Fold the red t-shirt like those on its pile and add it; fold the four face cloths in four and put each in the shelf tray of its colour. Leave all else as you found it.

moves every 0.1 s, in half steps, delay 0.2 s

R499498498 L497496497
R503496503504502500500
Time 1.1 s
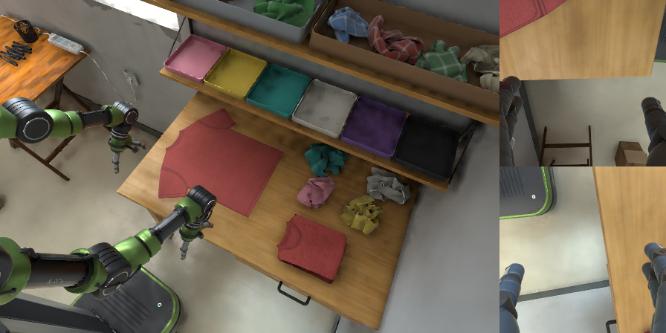C560 R458791338500600500557500582126t500425646i512574647m488574647e417702290 L380791425500600500443500418126t500575645i512426647m488426647e350680387

R511494511509506501500
R521490522517514500500
R536484531523520500500
R546480536530524501500
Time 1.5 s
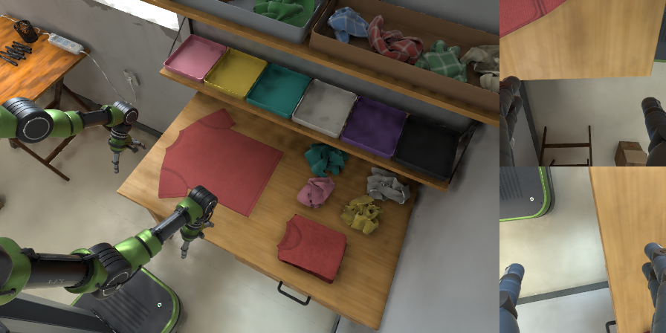C560 R459790339499600503558498581126t500425646i512574647m488574647e417702290 L380791426500600500443500418126t500575645i512426647m488426647e350680387

R554476539532526500500
R557474538532528500500
R559470537532528499500
R564466533533528498500
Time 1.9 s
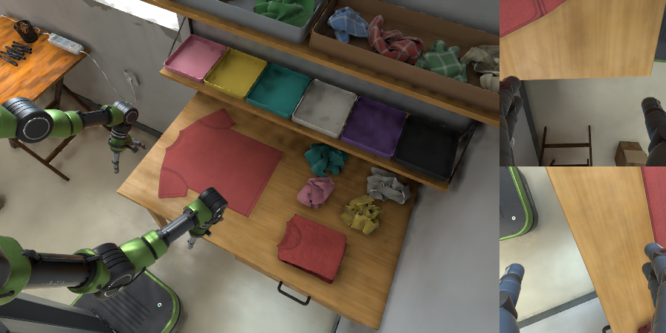C560 R467787346501598520569485571126t500425646i512574647m488574647e419702290 L380791426500600500443500418126t500575645i512426647m488426647e350680387

R568464532533528496500
R574460529533528496500
R574458525533528496500
R576454520533528496500
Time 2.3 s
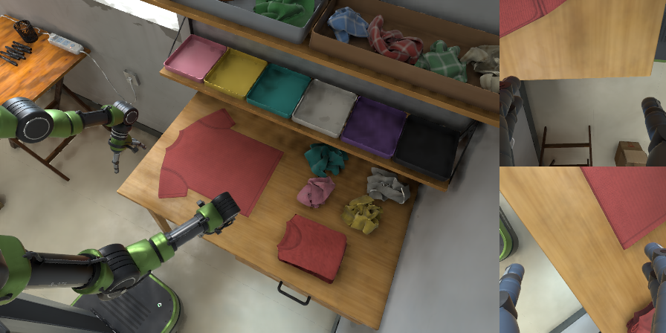C560 R478782352506593537579473554126t500425646i512574647m488574647e422701289 L380791426500600500443500418126t500575645i512426647m488426647e350680387

R579450515530528495500
R582446511530528495500
R582444507529528493500
R582444502531528492500
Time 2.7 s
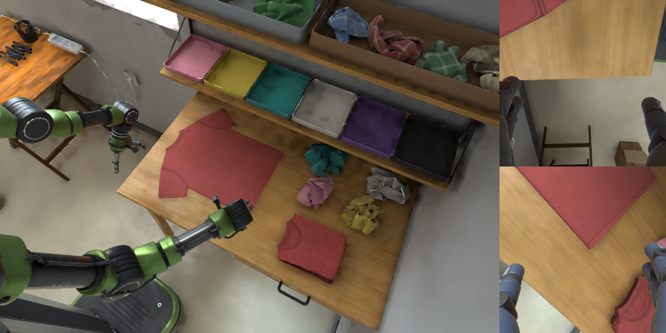C560 R492774356516584552586463535126t500425646i512574647m488574647e426700288 L380791426500600500443500418126t500575645i512426647m488426647e350680387

R583442498531530492500
R585438493531530492500
R586436488529528493500
R585434482529528493500
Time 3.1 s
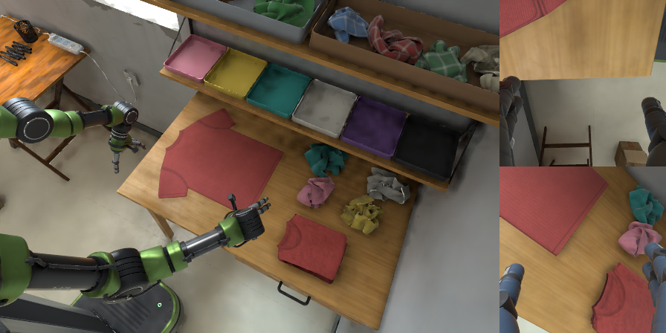C560 R506764357529573562588455512126t500425646i512574647m488574647e429700287 L380791426500600500443500418126t500575645i512426647m488426647e350680387

R582434479529528493500
R580432473527528492500
R578432468527528492500
R569438469522524491500
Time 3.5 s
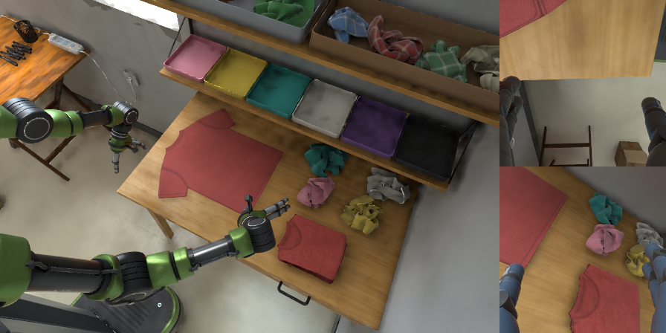C560 R522753355542561568587452490126t500425646i512574647m488574647e433699285 L380791425500600500443500418126t500575645i512426647m488426647e350680387

R556450472519520493500
R536466482513512495500
R519480488
R505492496504502499500
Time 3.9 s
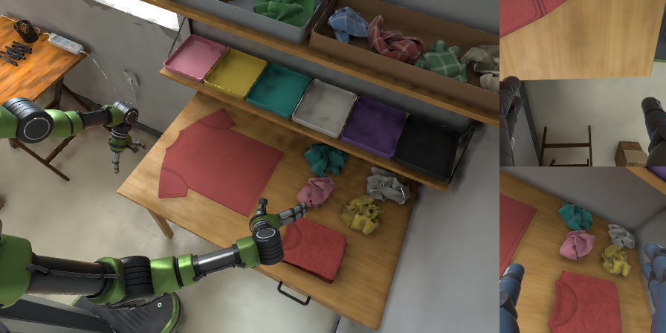C560 R534743350553550568582451472126t500425646i512574647m488574647e435698283 L380791425500600500443500418126t500575645i512426647m488426647e350680387

hold
hold
hold
hold
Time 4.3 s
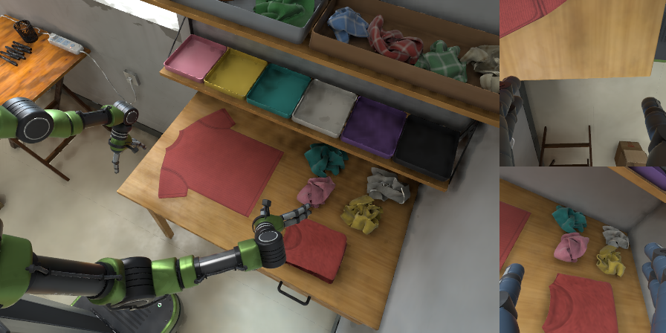C560 R535742349555548568581451469126t500425646i512574647m488574647e436698282 L380791425500600500443500418126t500575645i512426647m488426647e350680387

hold
R495496498
hold
hold
R496496500
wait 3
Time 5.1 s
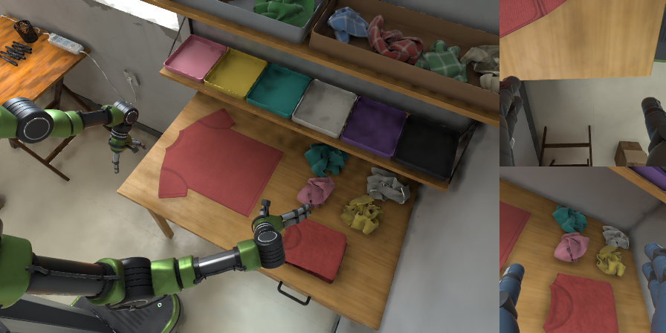C560 R535742349555548568581451469126t500425646i512574647m488574647e435698282 L380791425500600500443500418126t500575645i512426647m488426647e350680387

R490490502499496496500 L493494494501494497500t500495500i500505500m500505500
R478480504498492490500 L489488487503486497500t500488500i500512500m500512500
R465464509495484482500 L480480476504474494500t500488500i500512500m500512500
R454454514493480477500 L475474469503466492500t500489500i500511500m500511500
R448448516494476472500 L474470465505462492500t500489500i500511500m500511500
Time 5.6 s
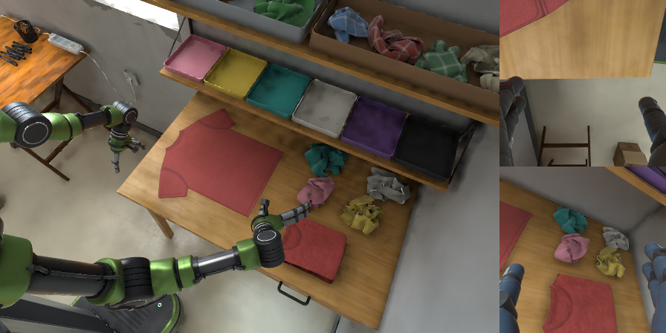C560 R534741350555547569581449471126t500425646i512574647m488574647e434699282 L379791425501600500446501416120t500569646i512432647m488432647e346684383

R444448517494476472500 L474470465505460492500t500489500i500511500m500511500
R444448517494474472500 L474472465505460492500t500489500i500511500m500511500
R446450516492474473500 L474472465505460490500t500489500i500511500m500511500
R446450516494474472500 L474472465505460490500t500489500i500511500m500511500
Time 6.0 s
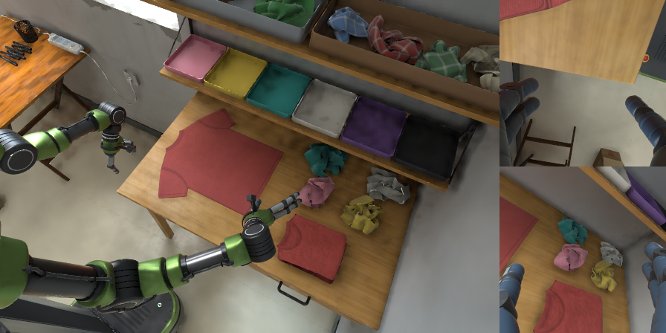C560 R526732352552542574575437483126t500425646i512574647m488574647e428701281 L376786420504600504464505407091t500555646i512447647m488447647e334696368

R444452515494474472500 L473470463505460492500t500489500i500511500m500511500
R442452516493476471500 L473470463503458492500t500489500i500512500m500512500
R442452516493476471500 L476468464503460492500t500488500i500512500m500512500
R443454518494476472500 L476468464505460490500t500488500i500512500m500512500
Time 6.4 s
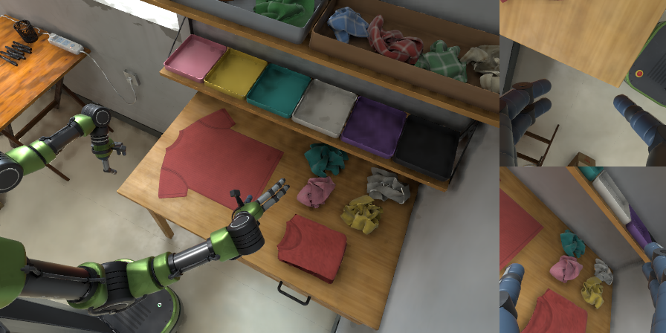C560 R517724355547538580566425497126t500425646i512574647m488574647e422702280 L372781414508599509488510401065t500541646i512460647m488460647e324702356

R443454518494474472500 L476468464505460492500t500495499i500504499m500504499
R443454518494474472500 L476470464505460492500t500485495i500512497m500512497
R442456516492474473500 L476470466505460492500t500496499i500503499m500503499
R442456516492474473500 L476470466505460490500t500487496i500510498m500510498
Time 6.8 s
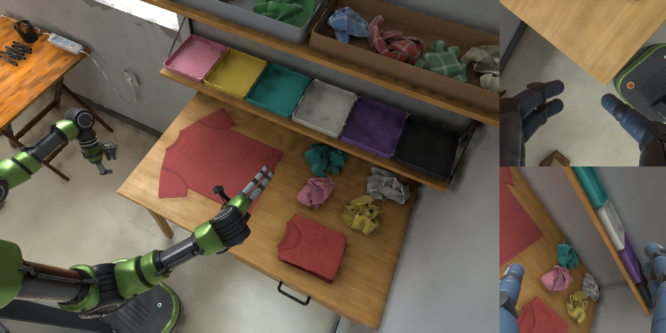C560 R507716358541534585552415509126t500425646i512574647m488574647e416704279 L368776408510599513512512402039t500529646i512472647m488472647e317704345

R440456517494476472500 L476468464505460490500t500504502i500498501m500498501
R434456519496478478500 L472464461503460492500
R429454521500482483500 L471462458500460494500
R421450522503488490500 L467458455497462493500i500498501m500498501
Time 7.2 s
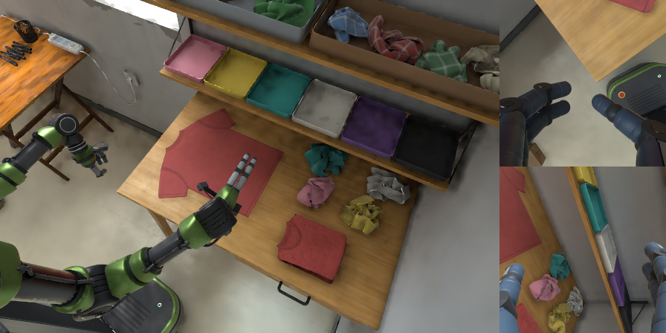C560 R497709361533532589535409520126t500425646i512574647m488574647e412704278 L364771403512598519536514408022t500519643i512480645m488480645e310705333

R413448525507492495500 L468454450495462493500
R409446526509494501500 L467452448493464494500
R407446525510494503500 L468450446492464495500
R405448526510496503500 L468450446491464493500
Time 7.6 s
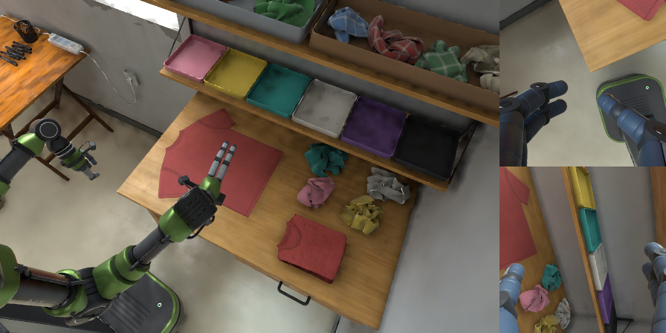C560 R484701365528529591526406522126t500425646i512574647m488574647e407705276 L359764395511597521557511418033t500525645i512475647m488475647e304703321

R403450527510496503500 L468450446492464495500
R401452527510496503500 L470450445493464494500
R402454525510494503500 L470450445493464494500
R402456525510494503500 L469448443493464492500
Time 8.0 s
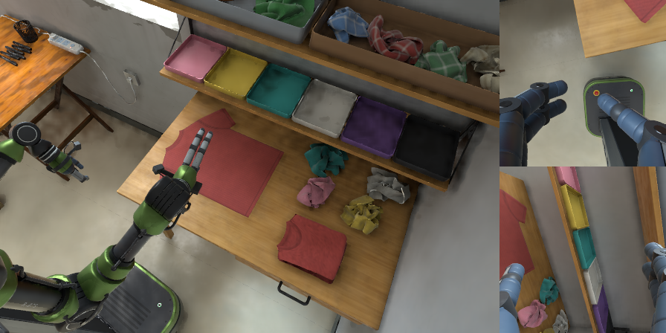C560 R468692370526525593527405517126t500425646i512574647m488574647e402705273 L354755386510598518573505432033t500525645i512475647m488475647e300700310

R404458524510494503500 L470448445492466495500
R418464521510496503500 L475456452492470497500
R436472516 L484466463494476496500
R461484511 L491480478
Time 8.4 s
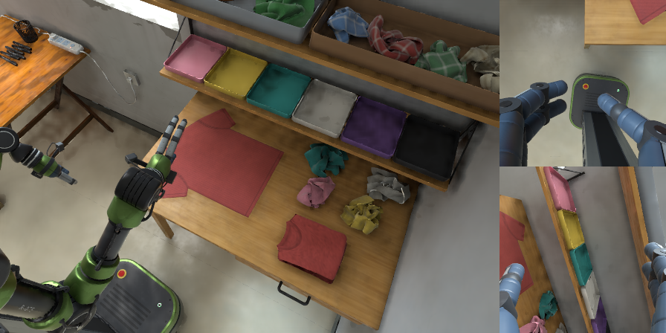C560 R452684375523520595528405513126t500425646i512574647m488574647e399705269 L349747377510598516586499449033t500525645i512475647m488475647e296695297

hold
hold
hold
hold
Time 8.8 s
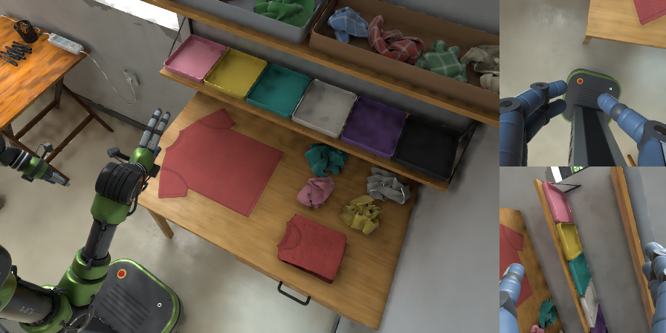C560 R443681377522518596529405511126t500425646i512574647m488574647e398705267 L347742372510598514591497458033t500525645i512475647m488475647e295692291

hold
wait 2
L497500499
hold
hold
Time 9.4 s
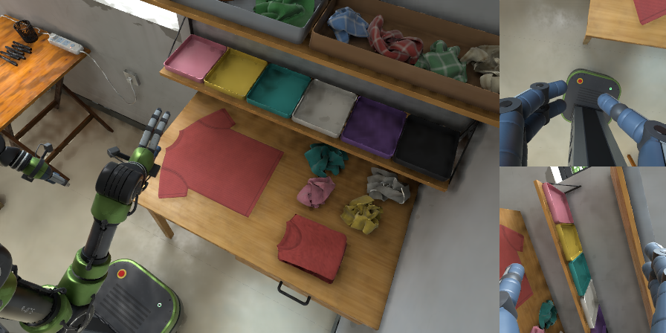C560 R443681377522518596529405511126t500425646i512574647m488574647e398705267 L347742372510598514591497458033t500525645i512475647m488475647e295692291

hold
R499506496498502507500t500504500i500496500m500496500
R498512494496506512500t500512500i500488500m500488500
R497522493492512523500
R496530491489516528500t500511499i500490499m500490499
